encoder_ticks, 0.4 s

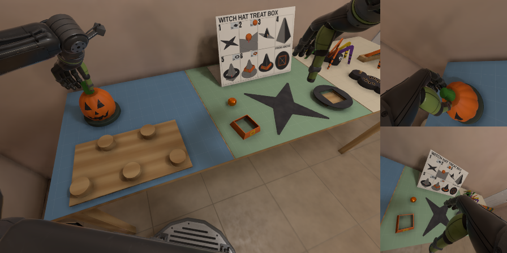R joints 86 43 -49 104 -116 106 -134, 511 -217 296, 0 0 -100, 100 0 0, 96, tips 15 -12 123, 21 106 124, 4 106 125, -13 107 122, -28 104 102. L joints 110 63 -109 95 63 -95 102, 508 452 155, 1 -1 -100, -32 -95 0, 35, tips 15 -22 125, 21 -72 126, 4 -72 126, -12 -72 122, -27 -74 110. Torso joints 335. Base. Camera 97 12 517, 61 9 -79, 15 -99 0
3028,2542,1493,3232,729,3252,528,96,15,-12,123,21,106,124,4,106,125,-13,107,122,-28,104,102,3295,2761,805,3132,2760,968,3208,35,15,-22,125,21,-72,126,4,-72,126,-12,-72,122,-27,-74,110,335,0,0,2048

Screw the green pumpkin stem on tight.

3031,2542,1495,3234,731,3255,529,96,15,-12,123,21,106,124,4,106,125,-13,107,122,-28,104,102,3267,2647,808,2975,2860,811,3467,27,15,-26,124,21,-68,125,4,-68,125,-12,-66,122,-27,-67,110,333,0,0,2048
